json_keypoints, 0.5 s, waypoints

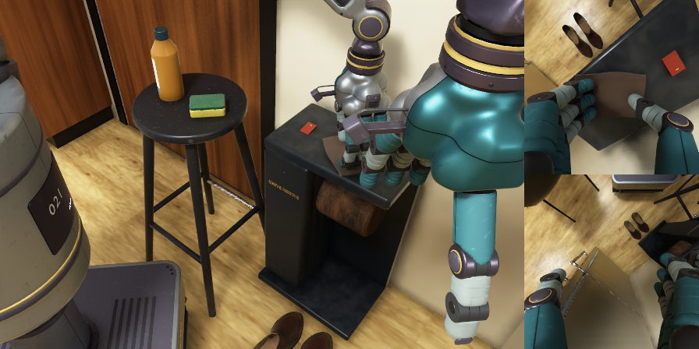R 740 -270 344, 0 0 -100, 0 100 0, 202, tips 0 -119 232, 37 116 235, 0 116 235, -37 116 235. L 822 285 31, 0 0 -100, -13 99 0, 73, tips 0 52 232, 37 -49 234, 0 -50 234, -37 -49 235. Camera 510 -606 781, 6 73 -68, 100 -9 -1
{"right": {"points": [740.4, -270.0, 464.2, 740.2, -380.9, 344.2, 740.2, -159.2, 344.1], "thumb": [0.0, -119.1, 232.1], "index": [36.8, 116.4, 234.7], "middle": [0.0, 116.4, 234.7], "ring": [-36.8, 116.4, 234.7]}, "left": {"points": [821.5, 285.1, 151.1, 815.7, 331.5, 31.2, 827.3, 239.2, 31.0], "thumb": [0.0, 51.7, 231.8], "index": [36.8, -49.3, 234.5], "middle": [0.0, -49.7, 234.4], "ring": [-36.8, -49.5, 234.9]}}

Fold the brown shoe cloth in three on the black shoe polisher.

{"right": {"points": [740.4, -269.4, 464.5, 740.3, -380.4, 344.6, 740.3, -158.7, 344.4], "thumb": [0.0, -119.0, 232.1], "index": [36.8, 116.3, 234.7], "middle": [0.0, 116.3, 234.7], "ring": [-36.8, 116.3, 234.7]}, "left": {"points": [820.2, 283.4, 149.1, 823.3, 330.2, 29.1, 817.2, 236.3, 29.2], "thumb": [0.0, 51.9, 231.6], "index": [36.9, -50.3, 235.5], "middle": [0.0, -49.5, 234.4], "ring": [-36.9, -49.9, 234.4]}}
